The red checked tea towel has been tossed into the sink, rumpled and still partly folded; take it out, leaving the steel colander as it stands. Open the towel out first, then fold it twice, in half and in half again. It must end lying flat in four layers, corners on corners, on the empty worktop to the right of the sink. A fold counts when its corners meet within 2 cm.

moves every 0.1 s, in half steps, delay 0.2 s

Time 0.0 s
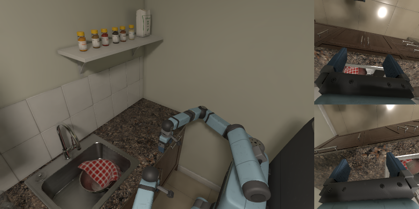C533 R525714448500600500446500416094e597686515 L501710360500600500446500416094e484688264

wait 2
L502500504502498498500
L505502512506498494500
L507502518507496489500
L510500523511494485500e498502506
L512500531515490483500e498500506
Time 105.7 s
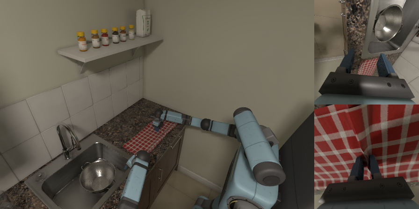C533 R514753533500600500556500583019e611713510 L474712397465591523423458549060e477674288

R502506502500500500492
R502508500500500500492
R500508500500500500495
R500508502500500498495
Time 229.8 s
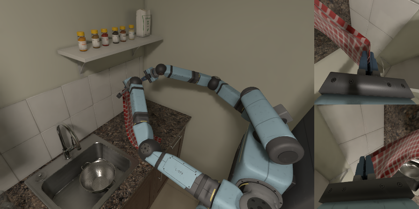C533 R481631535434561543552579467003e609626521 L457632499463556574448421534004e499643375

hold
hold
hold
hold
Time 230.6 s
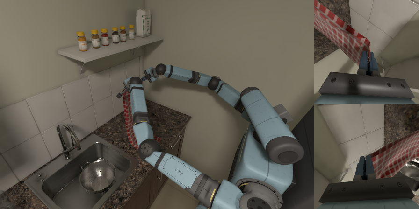C533 R481631535434561543552579467003e609626521 L457632499463556574448421534004e499643375

hold
hold
hold
hold
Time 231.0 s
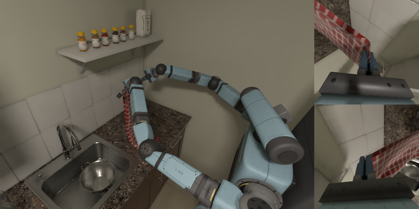C533 R481631535434561543552579467003e609626521 L457632499463556574448421534004e499643375

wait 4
R512486495 L510486493502500502500
R523470486 L523468486502500504500
R540448475498500498500 L538448475502500506500
R552432466e533464510 L552430466505500508500
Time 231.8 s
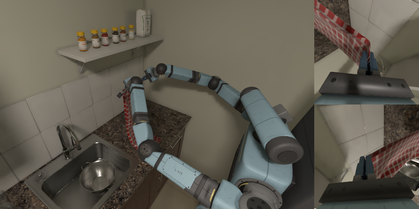C533 R483629534433561543552579467003e611625522 L459629498462555575449420533004e498643374

R558422464498500498500 L557424462505500508500
R558422464498500496500 L557422462505500508500e482480473
R556426464 L558424464507500510500e482474475
R557428462498500496500 L558426464507500510500
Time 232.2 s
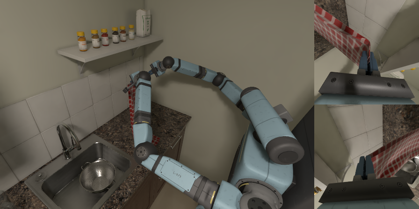C533 R495613526434563542553578466003e618617524 L471614490459550576454416530004e494640368

R561434459498500496500 L563434459505500508500
R567440455498500496500 L569440453505500508500
R572450449496500494500 L575452450505500510500
R574456448496500494500e536472503 L576458448505500510500
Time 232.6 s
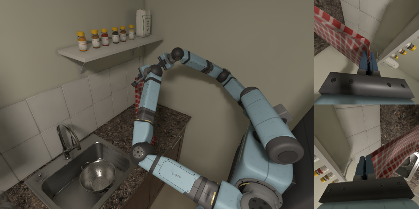C533 R508599518436565541555576465003e625611525 L485599481456543578459412526004e491636364

R574460446495500492500e534472502 L576460448505500510500
R576462446495500492500e534476502 L576462448505500508500
R574470448495500492500e530478500 L576470448505500508500
R573480451495500490500e528482500 L575480450505500508500
